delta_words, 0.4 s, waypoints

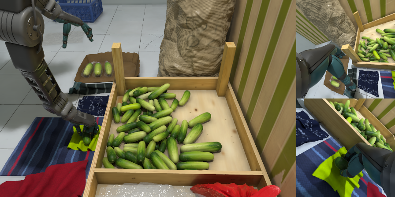R -291 765 714, -12 99 -3, 97 12 21, 29, tips 15 23 125, 24 67 126, 7 67 126, -10 43 56. L -310 429 928, 0 100 0, -84 0 -54, 96, tips 15 12 123, 21 -106 124, 4 -106 125, -13 -107 122. Base. Camera 790, -2 63 78, 100 3 0

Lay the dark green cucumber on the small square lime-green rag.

R down 1 open 12t500493500i500512500m500512500r500498507 L right 0 B500500500
